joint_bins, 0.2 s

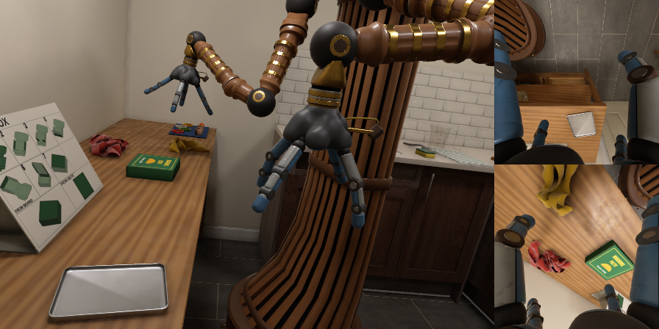R joints -52 30 89 128 -28 -114 -128, 522 -400 1079, 19 -5 -98, 28 96 1, 195, tips 0 -110 179, 145 0 159, 0 110 179, -144 0 160. L joints 106 76 -109 118 69 -80 -44, 398 598 1060, 0 0 -100, -50 87 0, 195, tips 0 109 179, 145 0 158, 0 -109 178, -145 0 158. Torso joints 570. Camera 733 1163 1297, -33 -90 -28, -94 30 13

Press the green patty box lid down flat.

128 128 128 128 128 128 128 255 128 128 128 128 128 128 128 128 128 128 128 128 128 128 128 128 128 128 128 255 128 128 128 128 128 128 128 128 128 128 128 128 128
